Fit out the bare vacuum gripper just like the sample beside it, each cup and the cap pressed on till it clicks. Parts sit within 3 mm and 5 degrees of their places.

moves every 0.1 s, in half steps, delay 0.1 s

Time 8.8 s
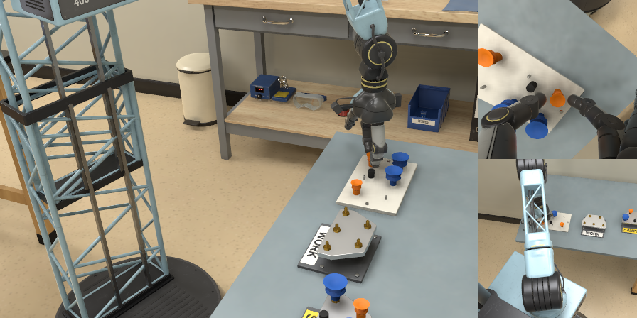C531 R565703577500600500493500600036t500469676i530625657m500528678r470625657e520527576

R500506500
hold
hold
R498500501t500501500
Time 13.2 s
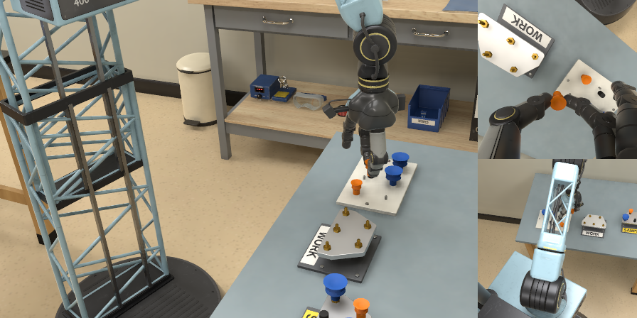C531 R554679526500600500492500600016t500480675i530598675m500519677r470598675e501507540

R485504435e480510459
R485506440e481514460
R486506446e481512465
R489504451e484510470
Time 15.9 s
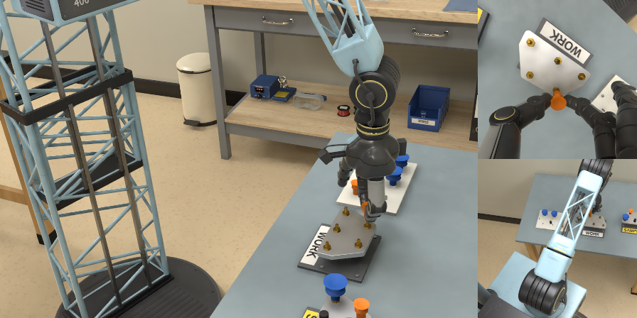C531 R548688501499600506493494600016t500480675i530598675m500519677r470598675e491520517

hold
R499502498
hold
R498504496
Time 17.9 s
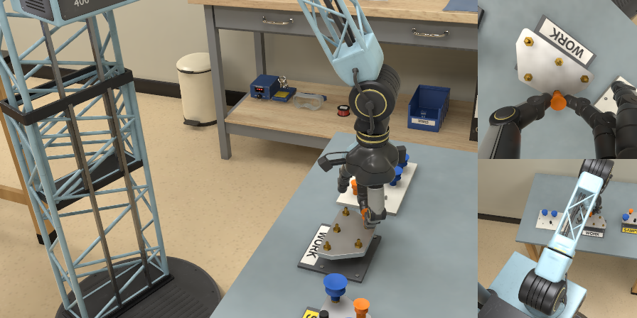C531 R548692501499600506493494600016t500480675i530598675m500519677r470598675e492524517

R500504500
hold
hold
R500504500
R500506500
hold
R500508500
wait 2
R498506501
hold
R500504500
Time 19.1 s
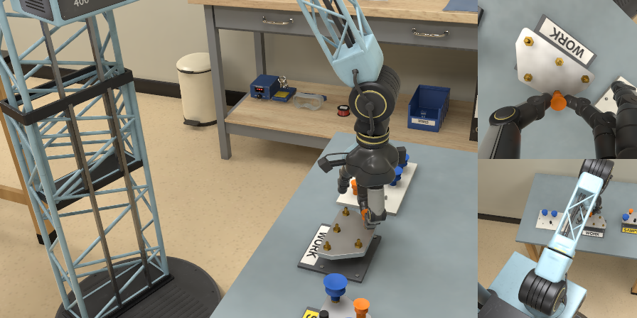C531 R548692501499600506493494600016t500480675i530598675m500520677r470598675e492524517

hold
R498502501
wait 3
R498500501
hold
R499498498
hold
R499496498
hold
hold
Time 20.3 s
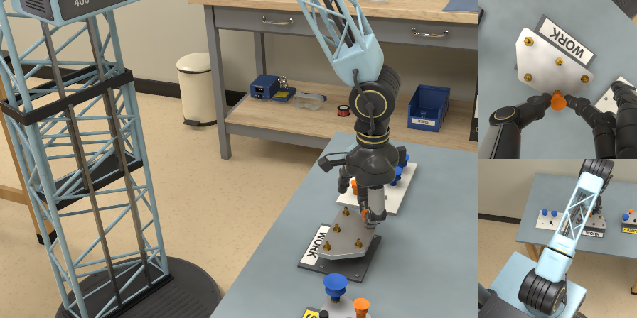C531 R548692501499600506493494600016t500480675i530598675m500519677r470598675e491524517

R500500500
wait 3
Rt500511496m500480492
Rt500502499m500496499
Rt500499500m500501500
hold
Rt500499500
Rt500499500m500500499
Rt500496500m500503500
Rt500491500i500512493m500507500r500512493
Ri500515491r500515491
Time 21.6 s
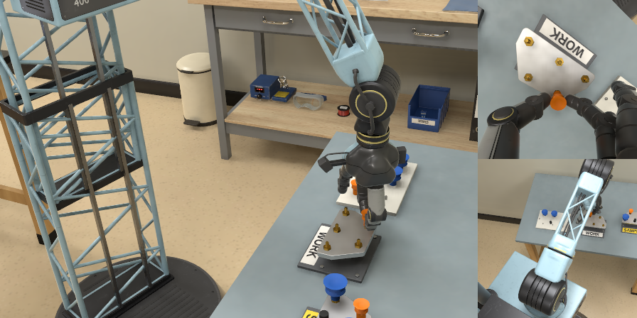C531 R548692501499600506493494600024t500477675i530598675m500523677r470598675e492524517

Rt500495500i500515490m500504500r500515490
Ri500512491r500512491
Ri500511491r500511491
Ri500510492m500500501r500510492
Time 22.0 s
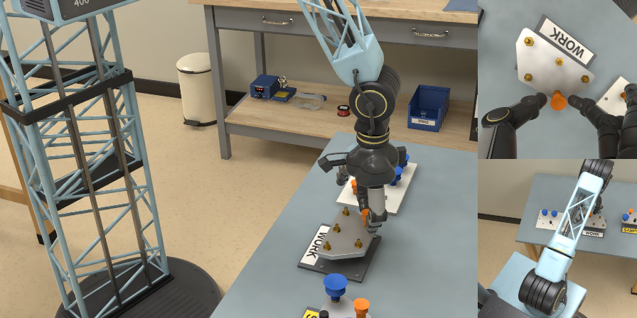C531 R548692501499600506493494600035t500470675i530617663m500528677r470617663e492524517

Ri500507494r500507494
hold
hold
R500494500
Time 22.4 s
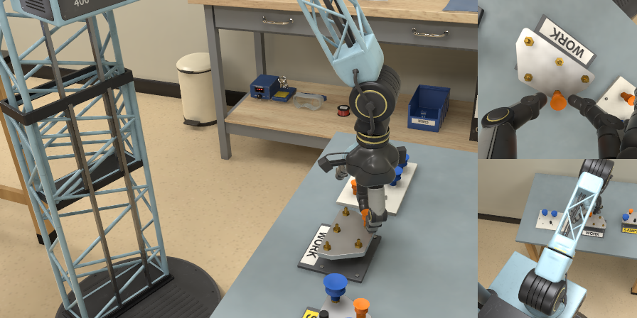C531 R548692501499600506493494600035t500470675i530624657m500529678r470624657e492524517

R500488500
R500480500
R500476500
R499468498
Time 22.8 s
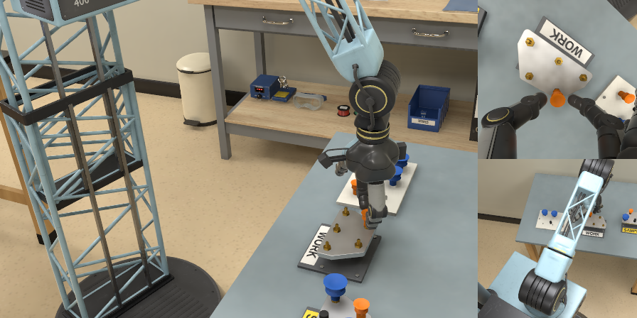C531 R548689501499600506493494600035t500470675i530624657m500528678r470624657e491522517

R499464503
R503470521
R510480543
R514490559
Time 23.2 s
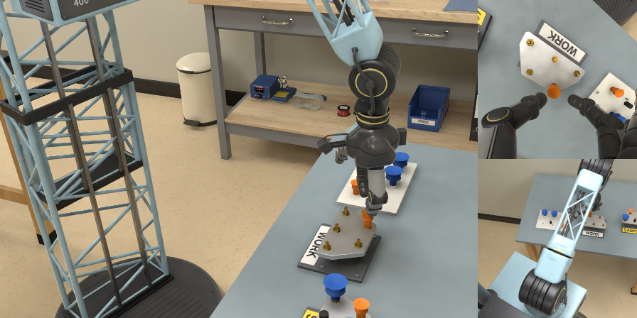C531 R549683504499600506492494600035t500470675i530624657m500528678r470624657e490516518

R515496565
R516498567497500499500
R517500573
R517502577
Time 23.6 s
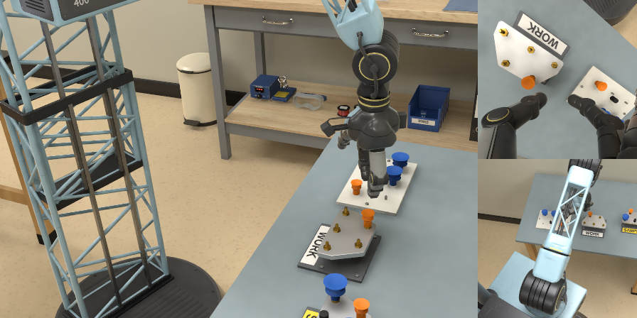C531 R553682520500600504493496600035t500470675i530624657m500528678r470624657e497512530

R515504578498500501500
R518506579
R519506581497500499500
R517506582
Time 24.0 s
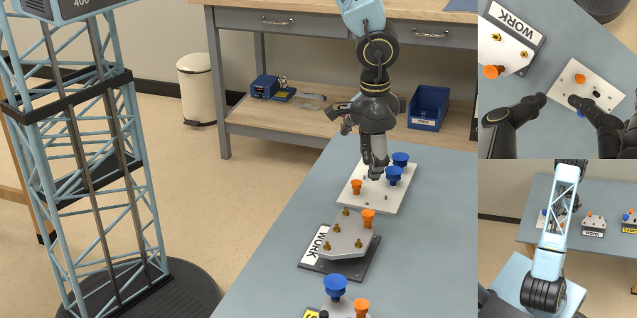C531 R556683535499600503493497600035t500470675i530624657m500528678r470624657e502511539

R514504581e531496570
R514506576497500499500e528498569
R515508574e526504564
R514514568
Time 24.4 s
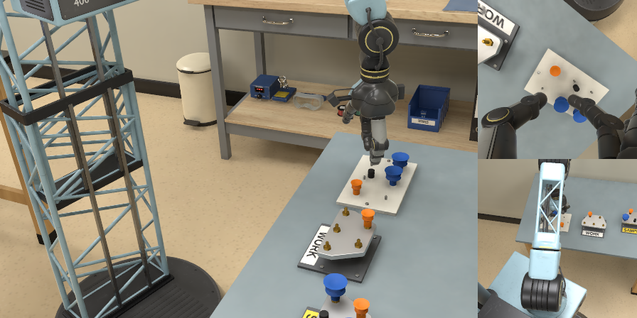C531 R560685554500600501493499600035t500470675i530624657m500528678r470624657e510510557

R514518559
R510528543497500499500
R506538528
R501544515
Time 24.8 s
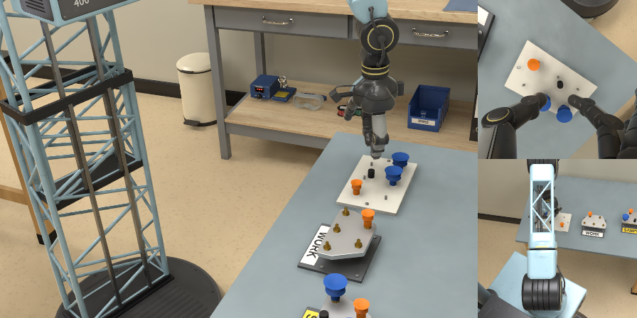C531 R562689564500600500493500600035t500470675i530624657m500528678r470624657e513513564

R502542504
R499536498
R499526498
R499518498
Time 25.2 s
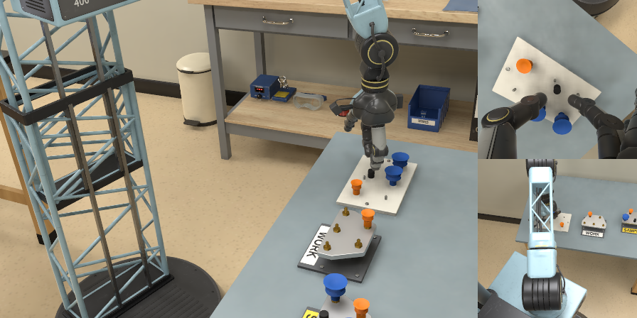C531 R563698565500600500493500600035t500470675i530624657m500528678r470624657e516521566

R500510500
hold
hold
hold
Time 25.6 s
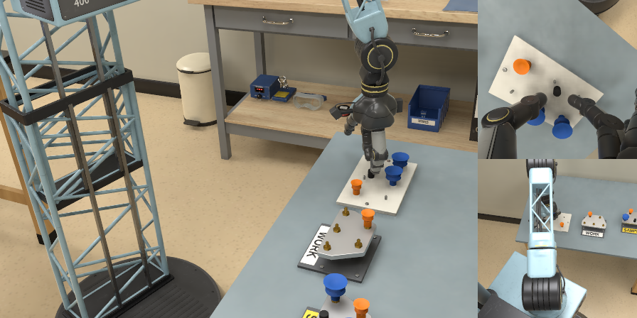C531 R563700565500600500493500600035t500470675i530624657m500528678r470624657e517524566

R497502499t500502501m500496500
Rt500504501m500494500
R499506498
R499508498t500502500m500496499
R497512499t500508498i500496504m500487496r500496504
